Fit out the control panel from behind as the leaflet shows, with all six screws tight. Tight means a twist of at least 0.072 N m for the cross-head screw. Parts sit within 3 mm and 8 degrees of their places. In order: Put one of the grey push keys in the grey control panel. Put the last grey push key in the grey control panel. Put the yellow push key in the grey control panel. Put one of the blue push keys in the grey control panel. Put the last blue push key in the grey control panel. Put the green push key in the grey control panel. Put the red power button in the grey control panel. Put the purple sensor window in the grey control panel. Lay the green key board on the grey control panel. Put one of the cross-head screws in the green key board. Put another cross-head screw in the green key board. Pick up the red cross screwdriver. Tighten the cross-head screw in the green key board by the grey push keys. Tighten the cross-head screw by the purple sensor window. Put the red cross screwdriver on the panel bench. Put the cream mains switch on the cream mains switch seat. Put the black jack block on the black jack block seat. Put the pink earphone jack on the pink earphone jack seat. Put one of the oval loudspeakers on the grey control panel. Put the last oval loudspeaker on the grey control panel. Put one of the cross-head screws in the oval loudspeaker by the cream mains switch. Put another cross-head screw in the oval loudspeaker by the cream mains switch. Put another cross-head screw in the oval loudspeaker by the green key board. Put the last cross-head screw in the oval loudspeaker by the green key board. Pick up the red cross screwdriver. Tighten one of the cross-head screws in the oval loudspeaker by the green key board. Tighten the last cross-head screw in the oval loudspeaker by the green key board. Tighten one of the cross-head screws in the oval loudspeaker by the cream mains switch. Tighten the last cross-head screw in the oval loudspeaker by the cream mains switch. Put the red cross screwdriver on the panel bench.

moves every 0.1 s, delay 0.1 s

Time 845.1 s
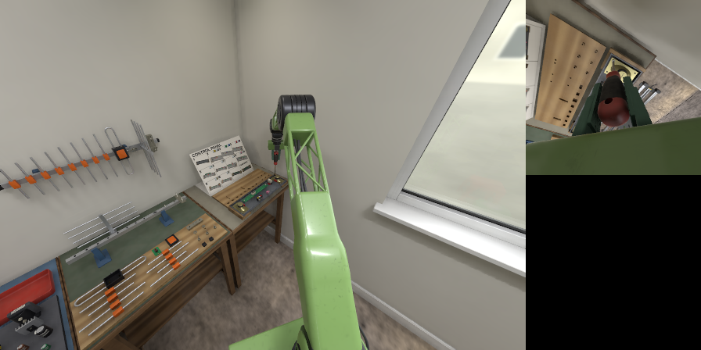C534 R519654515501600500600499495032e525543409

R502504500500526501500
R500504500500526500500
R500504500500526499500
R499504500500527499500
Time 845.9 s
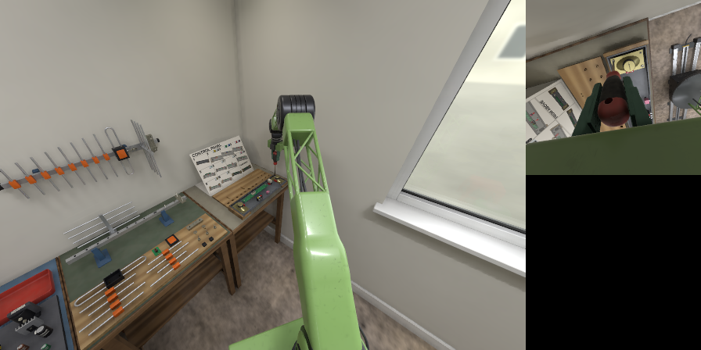C534 R519654515501600500566500425032e525544409

R500505500500526500500
R502504500500527501500
R500504500500527500500
R500504500500526500500
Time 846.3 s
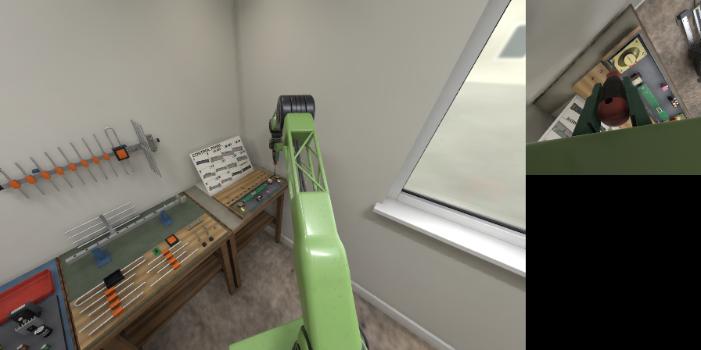C534 R520654515500600500531500405032e525544409

R500505500500526500500
R500505500500526500500
R500504500500526500500
R500504500500527500500
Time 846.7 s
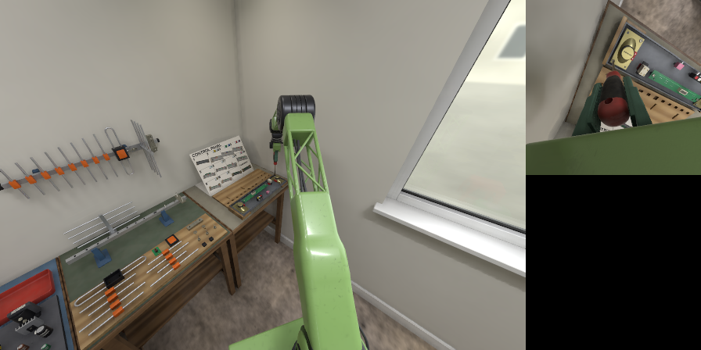C534 R520654515501600500492500400032e525544409

R500505500500527500500
R500505500500526500500
R500504500500526500500
R502504500500526501500
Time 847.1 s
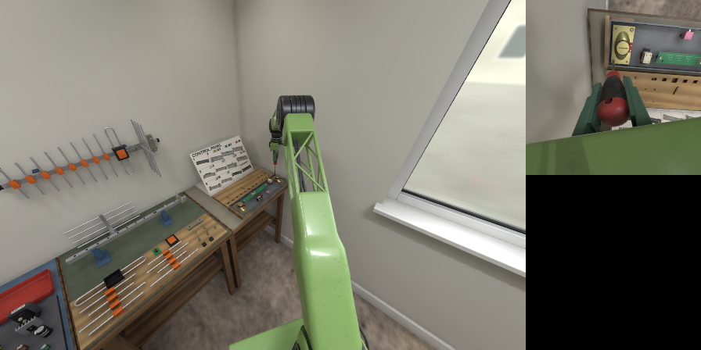C534 R520654515501600500454500411032e525544410

R500502500500519500500
R500500499
R499499499500499499500
R500499499500496500500
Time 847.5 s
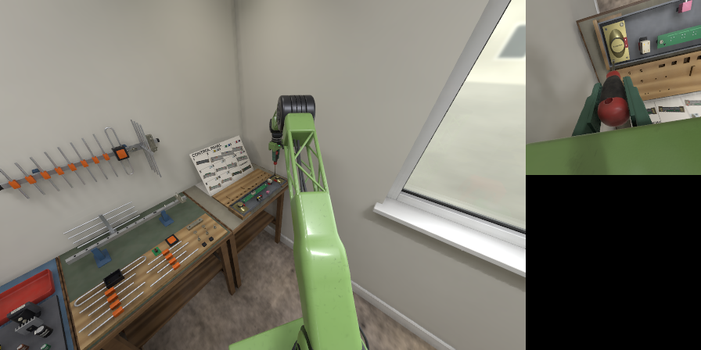C534 R520654514501600500436501423032e525543409

R500498499500496500500
R500498501499498500500
R500497501
hold
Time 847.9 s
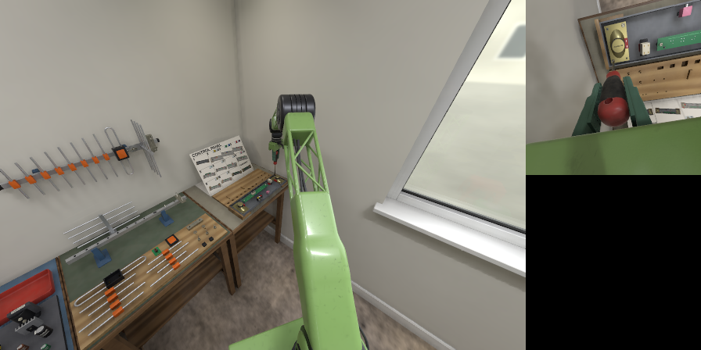C534 R519653515501600500440500420032e525544409

R500498499
R500499500
hold
hold
hold
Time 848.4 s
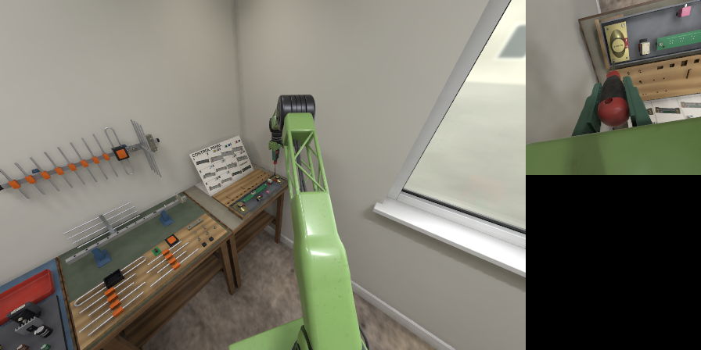C534 R520653515501600500440500420032e525543409

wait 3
R500499500500491500500
R500499500500475500500
R500500500500464500500
R500500500500461500500
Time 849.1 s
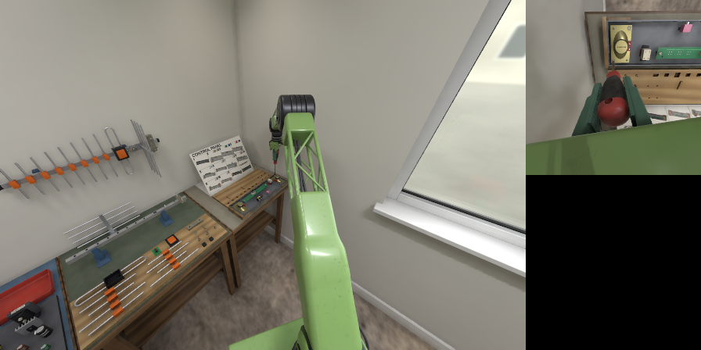C534 R520652515501600500469500405032e525543409

R500500499500461500500
R500499499500461500500
R500499500500460500500
R500500500500460500500
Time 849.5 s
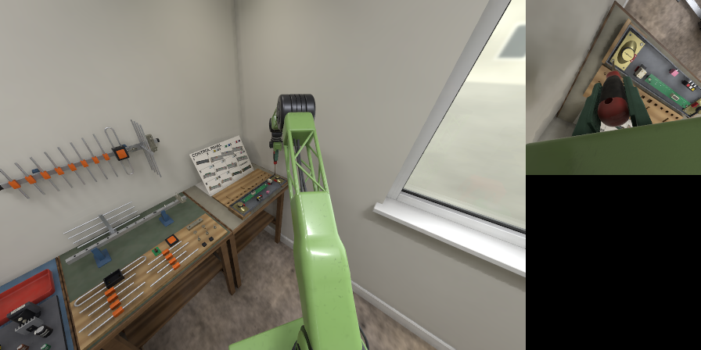C534 R520652515501600500529500404032e525543409

R500500500500461500500
R500500500500461500500
R500500500500461500500
R500500500500461500500
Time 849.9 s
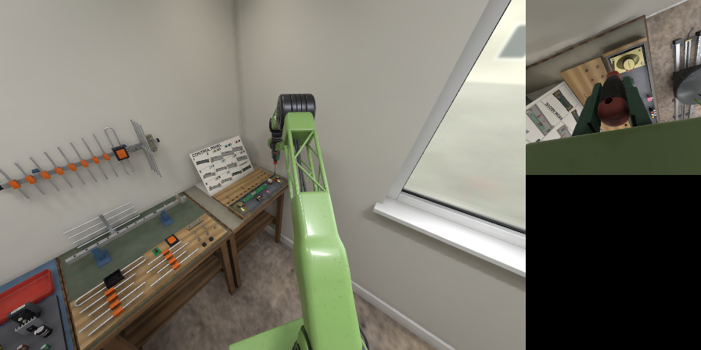C534 R519653514500600501579500438032e525542408

R501499500500461500500
R501500500500460500500
R500500500500460500500
R500500501500461500500
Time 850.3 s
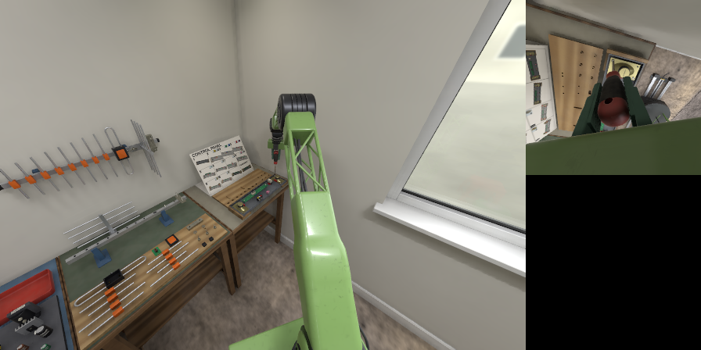C534 R520653514500600501600500495032e525542408

R498499500500461499500
R499500500500461499500
R500500500500461500500
R501500501499461500500
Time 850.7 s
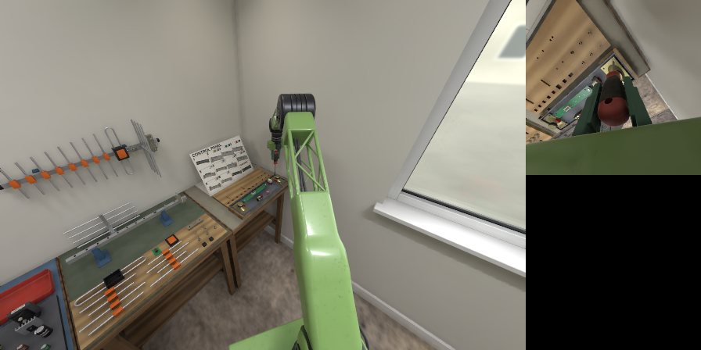C534 R519653515500600501585500553032e525542408

R500499500500460500500
R499500500500469500500
R501499500500486500500
hold
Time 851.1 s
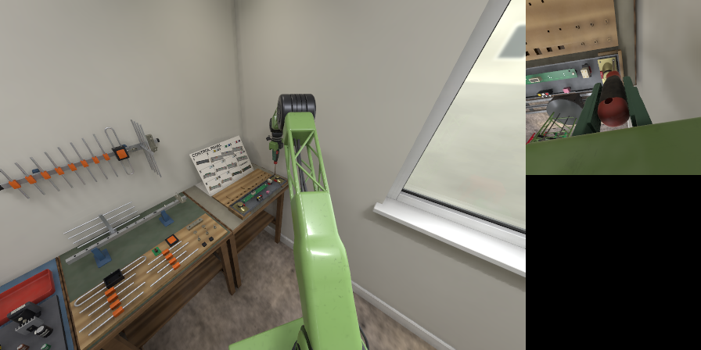C534 R519652515500600500555500583032e525543409

hold
hold
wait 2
R499501500
R499502500
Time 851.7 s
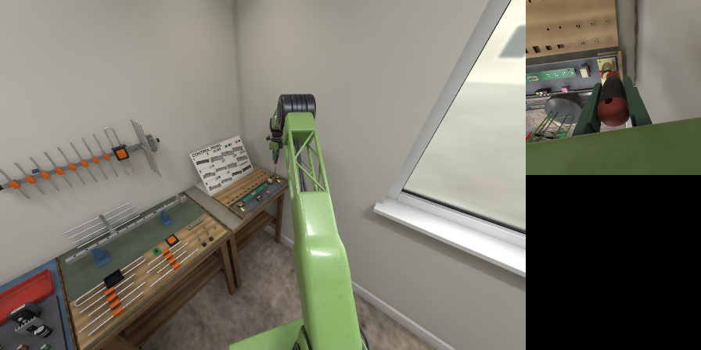C534 R519653515500600500555500584032e525543409

R500502500
R500502500
R500502500
R500503500
